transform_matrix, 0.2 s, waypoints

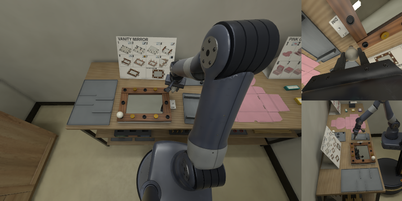R 497 114 910, 21 -3 -98, 11 99 -1, 38. Base. Camera 9 167 1515, 52 10 -85, 20 -98 0
matrix: -0.970 0.111 0.214 0.497 0.107 0.994 -0.033 0.114 -0.216 -0.009 -0.976 0.910; gripper: 0.038
base: 0.000 0.000 0.000

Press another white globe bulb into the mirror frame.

matrix: -0.971 0.111 0.214 0.448 0.107 0.994 -0.027 0.153 -0.215 -0.003 -0.977 0.910; gripper: 0.000
base: 0.000 -0.001 0.000
